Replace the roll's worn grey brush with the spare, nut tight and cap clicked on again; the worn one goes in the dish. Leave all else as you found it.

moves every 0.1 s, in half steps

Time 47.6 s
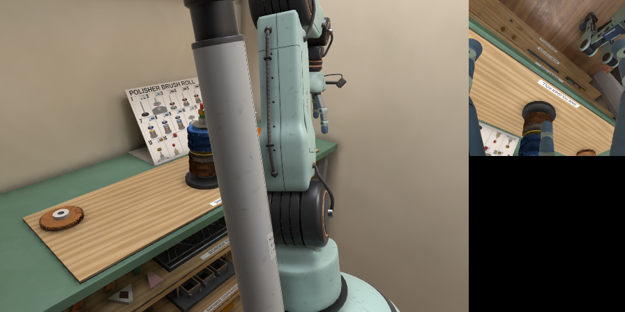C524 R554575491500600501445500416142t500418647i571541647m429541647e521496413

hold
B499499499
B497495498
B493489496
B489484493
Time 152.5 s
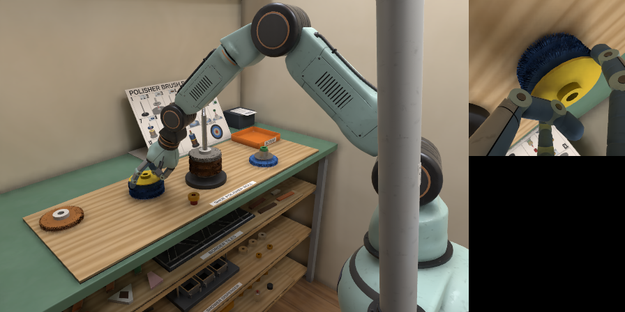C524 R439619479460589522421455542087t500526596i557530652m443530652e525509435

Rt500501501i501502500m499501500
Rt500501502i503502500m496503499
Ri506504499m492506498
Ri510507497m491507497
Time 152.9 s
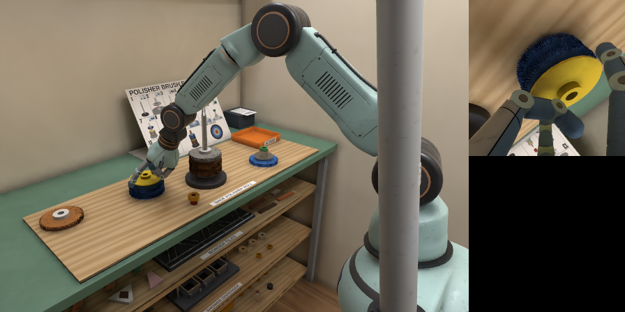C524 R439619479460589522421455542093t500527598i560532652m439533652e525509435

Rt500499499i509507497m491507497
Ri506505497m494505497
Ri503503498m496504497
R500498500t500501502i505504497m496503497
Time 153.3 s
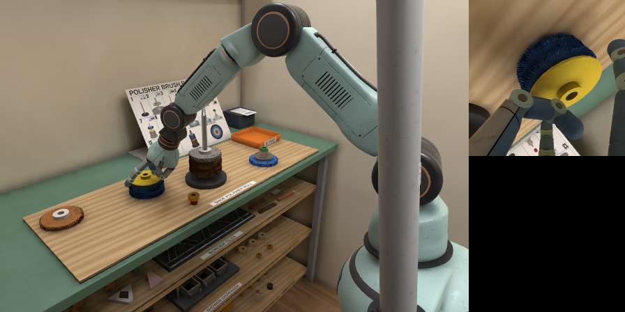C524 R439619479460589522421455542107t500526597i568539649m431540648e525509435

R500482500t500501502i505503497
R500460500t500501502
R500432500498502500500
R500412500498504500500t500501501
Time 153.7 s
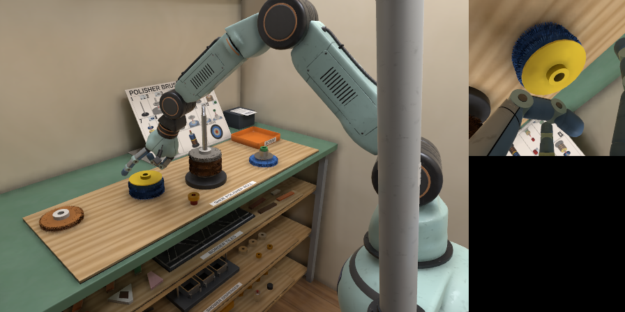C524 R439610479460589522422455543114t500527600i573542646m428542646e528506433

R500400500500506500500t500501502
R498398500500508500500
R500400500500508500500t500500502
R502398501500508500500t500500501
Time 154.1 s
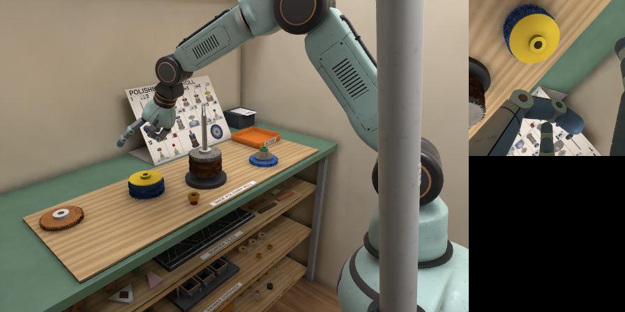C524 R440586479461589524425454547115t500528602i573542646m427542646e535498429

R510400506500508500500
R523404511500510498500t500500498
R541414517500510498500
R557426523500510500500
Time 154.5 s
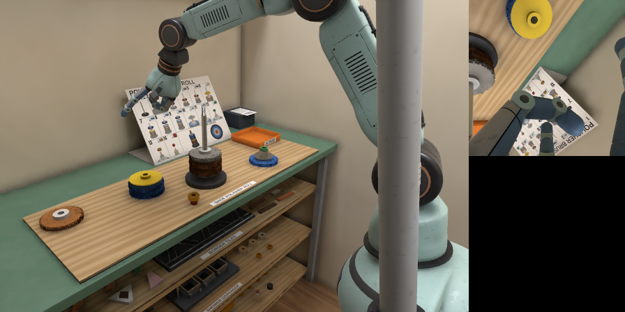C524 R446566482463589527428455553115t500528601i573542646m427542646e543492426

R573444530500510500500
R582464534500510498500
R589480536500510498500
R593492537502510500500
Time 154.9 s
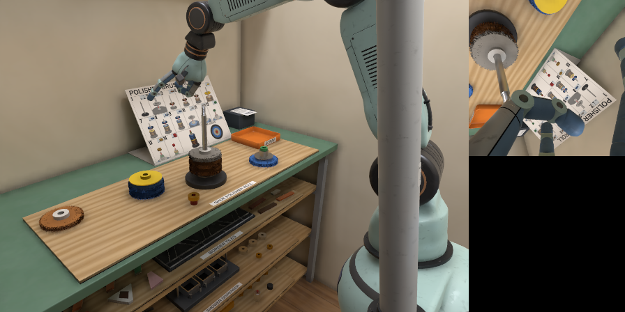C524 R462559489465589529432455557115t500528600i573542646m427542646e554486423

R591498538500508500500t500500501
R587498537500508498500
R569500529500506498500t500500502
R545500518500504498500
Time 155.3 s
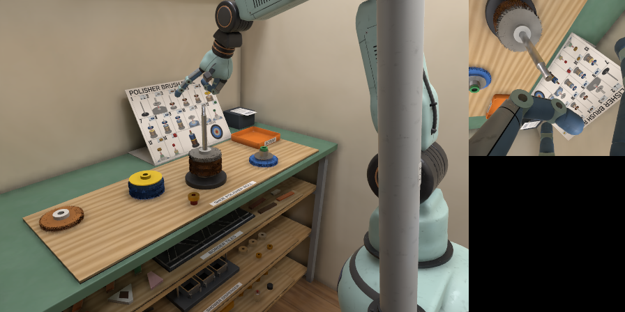C524 R481558497466589531435454561115t500528602i573542646m427542646e563483420

R523500509
hold
Rt500500498
Rt500500498
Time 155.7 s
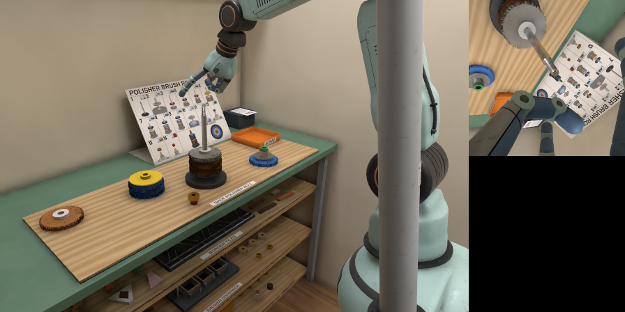C524 R483558498467589531435455561115t500528602i573542646m427542646e564482420

R500504500t500499499
R502520500t500499499
R502540500t500499498
R500566500t500499498
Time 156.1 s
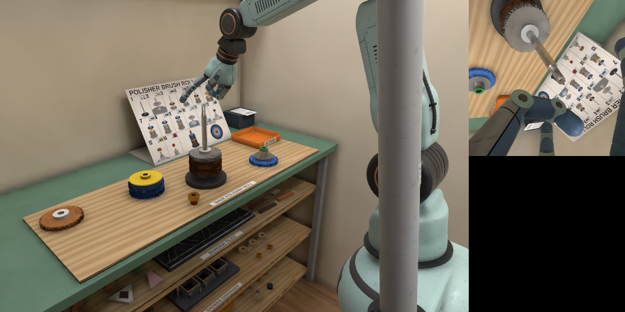C524 R483563498467589531435455561114t500527600i573542646m427542646e563483420

R500588498t500500498
R500600498t500500499
R500600500
R502602500t500500501
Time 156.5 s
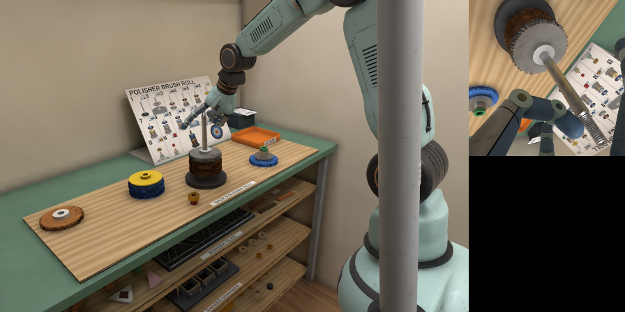C524 R483586498467589531435455561114t500527598i573542646m427542646e558486426

R501600498
R501592498
R500580500
R500558500t500499498
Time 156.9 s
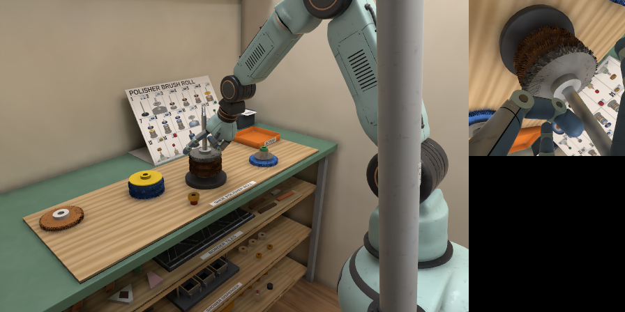C524 R483605498467589531435455561114t500527599i573542646m427542646e550491433

R500536500
R500516498t500499498
hold
R500500500
hold
Ri499499500m501499500
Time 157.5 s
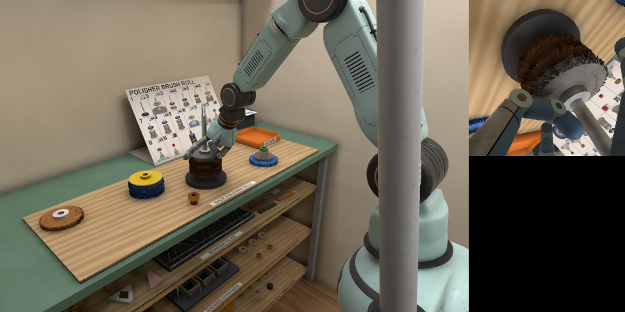C524 R483608498467589531435455561113t500526597i573542646m428542646e548493434

Rt500501501i494497502m507496503
Ri486492505m514492505
Ri486492505m514492505
Rt500501502i486492504m514492504
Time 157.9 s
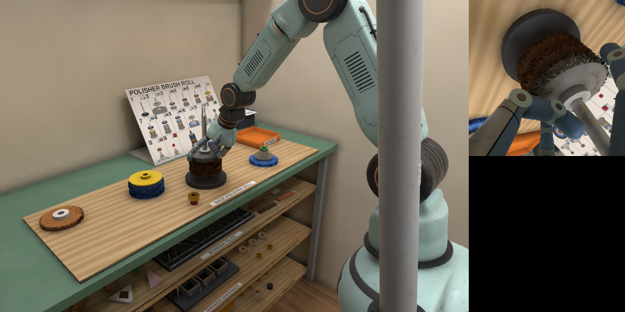C524 R483608498467589531435455561096t500527598i561535650m438535650e548493434

Ri486492503m514492503
Rt500500501i485493503m515493503
Rt500499498
Ri487495502m515495502
Rt500499498
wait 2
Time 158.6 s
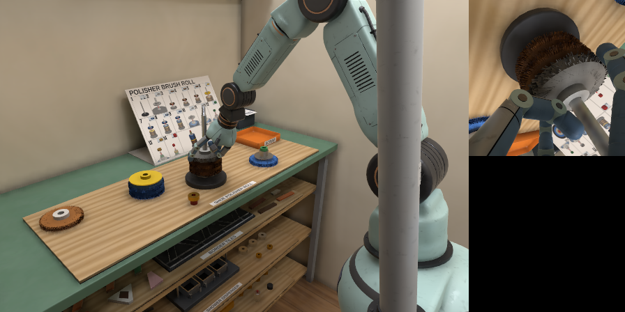C524 R483608498467589531435455561093t500526597i560533651m439533650e548493434

R500490500
R499472502
R499444502
R498422500
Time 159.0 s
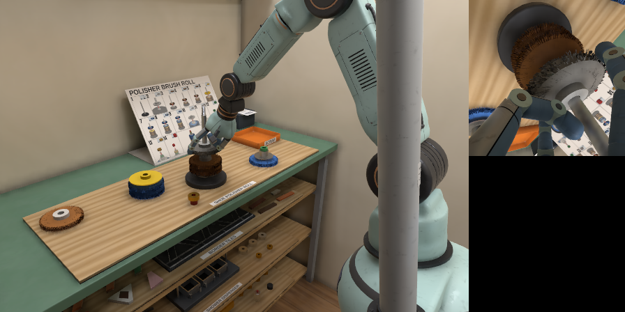C524 R483600498467589531435455561092t500526597i560531651m439532650e551491432

R500406500
R500396500
R500394500
R498394500
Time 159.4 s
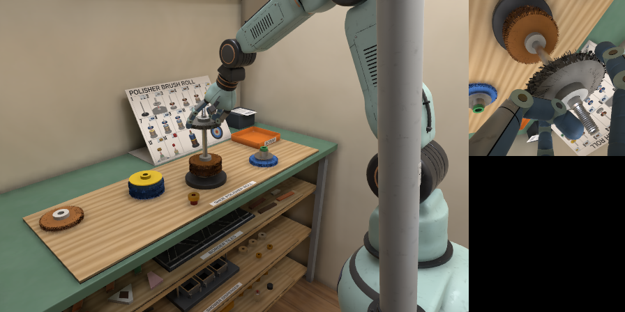C524 R483578498467589531435455561092t500526597i560531651m439531650e558485425

R498400500
R500408502
R504420507500502500500
R508434517
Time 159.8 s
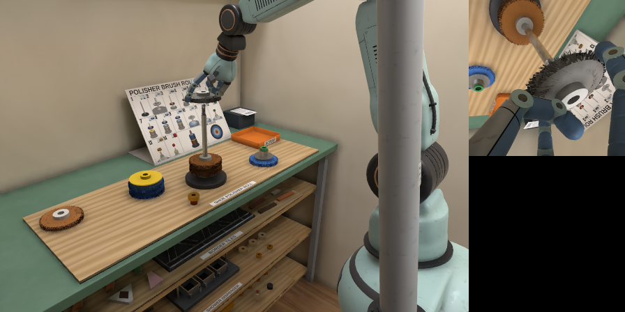C524 R483559499467589531436455562092t500526597i560530651m439531650e563483420

R519458543500508500500
R531482569500512500500
R539496585500514500500
R545500592502516500500
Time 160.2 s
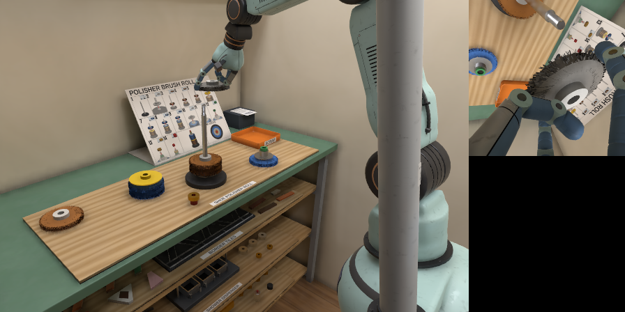C524 R489555512470589533440455567092t500526597i560530651m439531650e562484425

R547502594502518500500
R547506594502518500500
R545516592502518500500
R545526592502518500500
